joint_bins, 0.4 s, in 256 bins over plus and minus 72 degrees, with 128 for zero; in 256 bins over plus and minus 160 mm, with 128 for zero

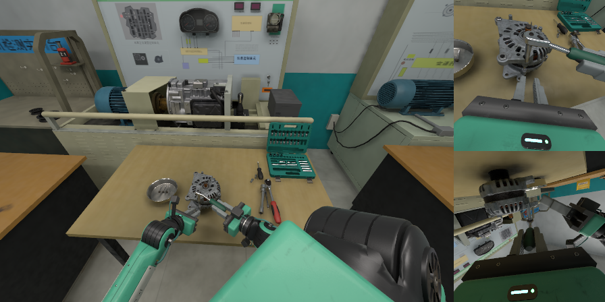R joints -36 26 1 128 -36 -6 58, 441 -299 151, 98 18 -6, -18 98 1, 21. L joints 29 2 -61 92 -150 49 -3, 508 -232 97, 32 -75 -58, -92 -39 0, 17. Torso joints 681. Camera 117 -59 735, 59 -53 -61, -67 -75 0

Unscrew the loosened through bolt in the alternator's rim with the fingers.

128 128 128 128 128 128 128 0 135 119 127 112 128 137 129 36 128
